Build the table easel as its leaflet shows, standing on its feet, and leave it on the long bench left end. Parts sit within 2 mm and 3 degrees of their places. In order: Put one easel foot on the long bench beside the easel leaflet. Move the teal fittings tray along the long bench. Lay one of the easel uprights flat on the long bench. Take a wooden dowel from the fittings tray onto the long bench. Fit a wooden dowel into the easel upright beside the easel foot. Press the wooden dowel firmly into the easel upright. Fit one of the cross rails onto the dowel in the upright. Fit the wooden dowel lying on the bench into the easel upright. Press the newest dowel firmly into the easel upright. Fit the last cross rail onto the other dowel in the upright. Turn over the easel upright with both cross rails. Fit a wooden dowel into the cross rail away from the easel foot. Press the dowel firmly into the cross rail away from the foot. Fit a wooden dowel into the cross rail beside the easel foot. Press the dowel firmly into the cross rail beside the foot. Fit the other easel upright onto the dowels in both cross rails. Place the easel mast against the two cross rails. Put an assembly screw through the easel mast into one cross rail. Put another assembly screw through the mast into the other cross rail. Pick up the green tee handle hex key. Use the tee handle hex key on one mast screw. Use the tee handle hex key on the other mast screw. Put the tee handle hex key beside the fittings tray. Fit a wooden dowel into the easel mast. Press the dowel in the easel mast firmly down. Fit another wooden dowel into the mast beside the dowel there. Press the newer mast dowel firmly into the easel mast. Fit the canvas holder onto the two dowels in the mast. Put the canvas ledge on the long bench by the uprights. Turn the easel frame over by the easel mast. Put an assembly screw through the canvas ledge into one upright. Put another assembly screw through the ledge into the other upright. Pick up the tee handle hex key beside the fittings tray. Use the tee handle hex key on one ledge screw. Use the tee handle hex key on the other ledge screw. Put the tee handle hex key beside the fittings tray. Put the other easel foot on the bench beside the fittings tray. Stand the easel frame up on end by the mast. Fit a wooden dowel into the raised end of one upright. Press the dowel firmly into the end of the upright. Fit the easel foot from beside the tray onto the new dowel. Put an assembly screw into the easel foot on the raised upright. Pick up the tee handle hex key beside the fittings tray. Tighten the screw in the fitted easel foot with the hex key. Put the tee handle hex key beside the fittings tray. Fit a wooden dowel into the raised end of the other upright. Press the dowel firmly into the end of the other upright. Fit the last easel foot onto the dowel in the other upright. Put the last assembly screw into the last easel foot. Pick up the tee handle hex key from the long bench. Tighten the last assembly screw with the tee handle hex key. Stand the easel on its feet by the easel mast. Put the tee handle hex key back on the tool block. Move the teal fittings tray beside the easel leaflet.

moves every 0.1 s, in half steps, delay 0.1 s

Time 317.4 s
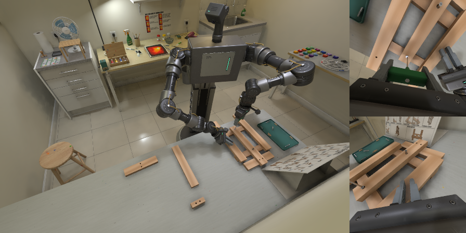C546 R595729403580556479474500403013e483661421 L609709435501600498431499428075e661610428

L502500502502384500500
L502500502502382500500e502504500
L501500504502382500500
L501500504502382500500
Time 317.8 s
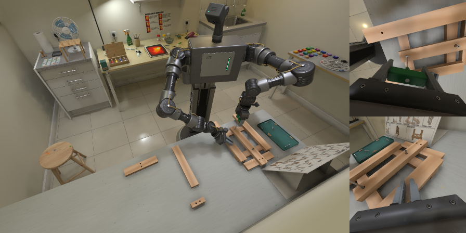C546 R595729403580556479474500403013e483662421 L610709435501600500515500401075e662611428

L499500504502390500500e504502501
L500500502500428500500
L498500500500468500500
hold
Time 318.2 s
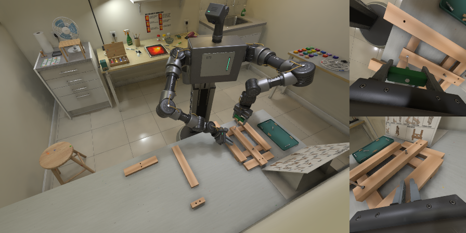C546 R595729403580556478474500403013e483662421 L609709436501600501562500422075e662612428

hold
hold
L500502498
L502504498
L502506498
